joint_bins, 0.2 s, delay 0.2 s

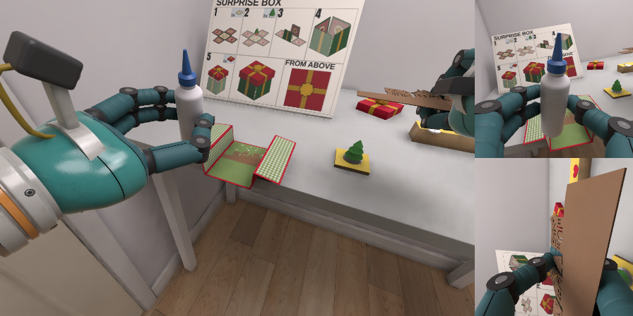R joints 103 54 -130 135 15 -102 -36, 467 -280 150, 85 -38 -36, -35 8 -93, 0, tips 0 -5 145, 12 4 146, -12 4 146. L joints 10 37 -42 134 -28 -36 132, 411 57 147, 86 -50 -8, -50 -84 -21, 25, tips 0 22 145, 12 -20 147, -12 -21 146. Torso joints 484. Base. Head 0 38. Camera 195 0 252, 79 0 -62, 0 -100 0

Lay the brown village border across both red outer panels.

107 139 152 128 117 123 106 0 128 128 128 128 128 128 128 128 128 128 128 128 127 128 128 128 21 128 128 128 128 128 128 128 128 128 129 128 128 128 128 128
